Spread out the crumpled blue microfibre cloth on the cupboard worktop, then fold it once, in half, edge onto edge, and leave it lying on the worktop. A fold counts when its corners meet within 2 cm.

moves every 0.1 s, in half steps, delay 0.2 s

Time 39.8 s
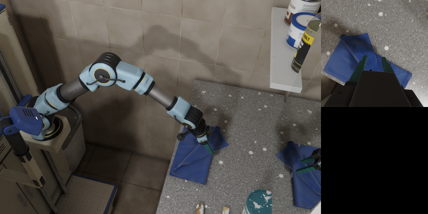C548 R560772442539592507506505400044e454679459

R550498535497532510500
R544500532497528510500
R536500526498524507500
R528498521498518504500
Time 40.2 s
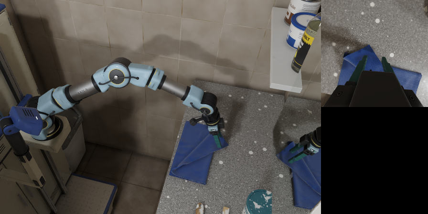C548 R570773450532595496482502402044e463695469

R521498515498514504500
R512498509500508503500
hold
R500498500
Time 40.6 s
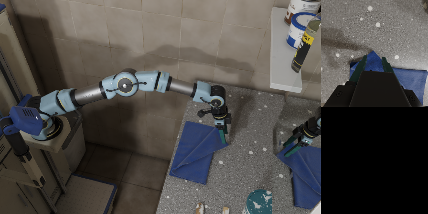C548 R575773454528596491472500404044e468706469

hold
hold
hold
hold
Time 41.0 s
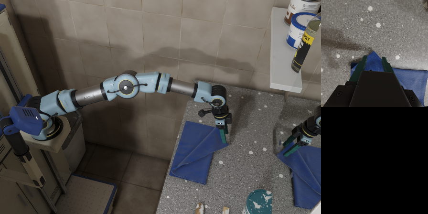C548 R576773454528596492472500404044e468706469

R499496498
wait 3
R498514501
R498532501501500502500
R501540502
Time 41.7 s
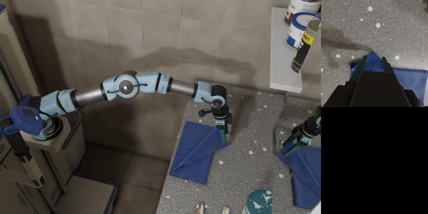C548 R576773453528596492472500404044e468707469

R503536500501502502500
R500530503
R498520501500500500500
R498514501
